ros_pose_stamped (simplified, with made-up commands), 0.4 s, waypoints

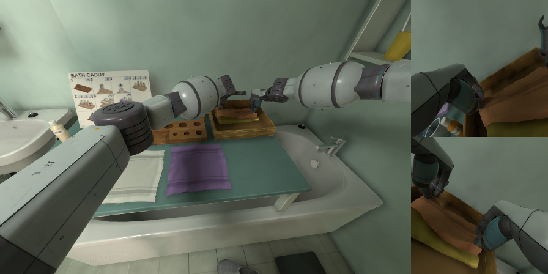R 981 -370 74, 26 0 -97, 97 1 26, 4, tips 21 45 154, 30 70 155, 6 70 155. L 1029 -174 75, 25 0 -97, -97 -2 -25, 4, tips 22 -46 153, 30 -70 155, 6 -70 154. Base. Head -6 41. Camera 240 -8 527, 75 -7 -66, -10 -100 0
right_pose: {position: {x: 0.9808, y: -0.3697, z: 0.0738}, orientation: {x: 0.696, y: 0.706, z: 0.091, w: 0.093}}
right_gripper: {position: 0.0044}
right_thumb: {thumb_x: 0.0214, thumb_y: 0.0453, thumb_z: 0.1536}
right_index: {index_x: 0.0296, index_y: 0.0703, index_z: 0.1547}
right_middle: {middle_x: 0.0062, middle_y: 0.0698, middle_z: 0.1545}
left_pose: {position: {x: 1.0295, y: -0.1736, z: 0.0751}, orientation: {x: -0.707, y: 0.695, z: -0.089, w: 0.091}}
left_gripper: {position: 0.0039}
left_thumb: {thumb_x: 0.0215, thumb_y: -0.0457, thumb_z: 0.1532}
left_index: {index_x: 0.0300, index_y: -0.0702, index_z: 0.1548}
left_middle: {middle_x: 0.0057, middle_y: -0.0699, middle_z: 0.1543}
base: {forward: 0.0000, left: 0.0000, turn_left: 0.000}
head: {pan: -0.099, tilt: 0.722}

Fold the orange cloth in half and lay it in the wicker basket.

right_pose: {position: {x: 0.9676, y: -0.3701, z: 0.0490}, orientation: {x: 0.696, y: 0.706, z: 0.091, w: 0.093}}
right_gripper: {position: 0.0041}
right_thumb: {thumb_x: 0.0215, thumb_y: 0.0454, thumb_z: 0.1537}
right_index: {index_x: 0.0304, index_y: 0.0703, index_z: 0.1548}
right_middle: {middle_x: 0.0062, middle_y: 0.0699, middle_z: 0.1546}
left_pose: {position: {x: 1.0339, y: -0.1733, z: 0.0516}, orientation: {x: -0.707, y: 0.695, z: -0.090, w: 0.091}}
left_thumb: {thumb_x: 0.0216, thumb_y: -0.0458, thumb_z: 0.1533}
left_index: {index_x: 0.0300, index_y: -0.0705, index_z: 0.1549}
left_middle: {middle_x: 0.0057, middle_y: -0.0700, middle_z: 0.1541}
base: {forward: -0.0001, left: -0.0001, turn_left: 0.000}
